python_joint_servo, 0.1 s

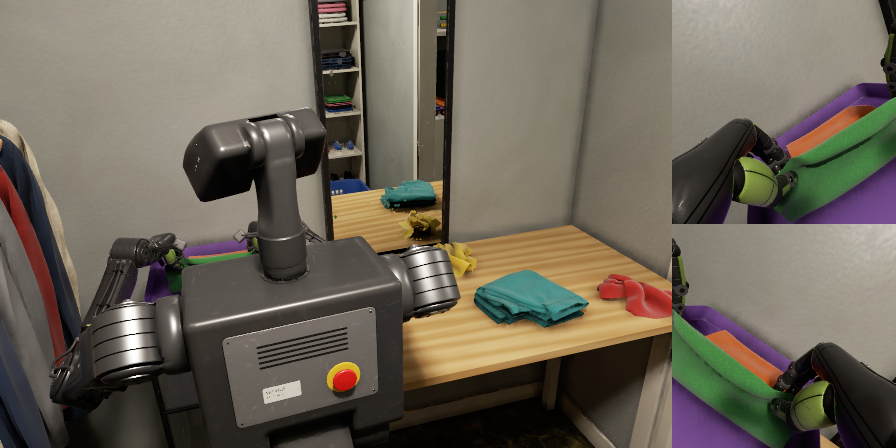R joints 51 11 -43 89 10 -64 43, 651 -10 978, 41 21 -89, 89 10 44, 1, tips 16 39 124, 22 55 126, 3 56 125, -13 50 121, -28 52 109. L joints 44 28 -24 89 39 -56 13, 663 185 979, 39 -25 -89, -88 19 -44, 0, tips 18 -42 123, 19 -57 126, 4 -54 126, -13 -48 122, -27 -50 109. Torso joints 409. Base. Camera -603 89 1580, 89 -23 -40, -28 -96 -6
right.servo_j([0.882, 0.190, -0.742, 1.551, 0.176, -1.112, 0.744])
right.gripper.move(0.001)
right.move_thumb(0.016, 0.039, 0.124)
right.move_index(0.022, 0.055, 0.126)
right.move_middle(0.003, 0.056, 0.125)
right.move_ring(-0.013, 0.050, 0.121)
right.move_little(-0.028, 0.052, 0.109)
left.servo_j([0.769, 0.488, -0.418, 1.556, 0.684, -0.970, 0.222])
left.gripper.move(0.000)
left.move_thumb(0.018, -0.042, 0.123)
left.move_index(0.019, -0.057, 0.126)
left.move_middle(0.004, -0.054, 0.126)
left.move_ring(-0.013, -0.048, 0.122)
left.move_little(-0.027, -0.050, 0.109)
torso.move(0.409)
base.move(0.000, 0.000, 0.000)

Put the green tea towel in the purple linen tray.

right.servo_j([0.853, 0.197, -0.743, 1.597, 0.176, -1.147, 0.755])
right.gripper.move(0.000)
right.move_thumb(0.017, 0.055, 0.118)
right.move_index(0.020, 0.045, 0.122)
right.move_middle(0.004, 0.052, 0.123)
right.move_ring(-0.012, 0.050, 0.121)
left.servo_j([0.738, 0.509, -0.412, 1.603, 0.687, -1.000, 0.243])
left.move_thumb(0.020, -0.072, 0.107)
left.move_index(0.020, -0.034, 0.116)
left.move_middle(0.004, -0.045, 0.121)
left.move_ring(-0.013, -0.047, 0.122)
left.move_little(-0.028, -0.050, 0.109)
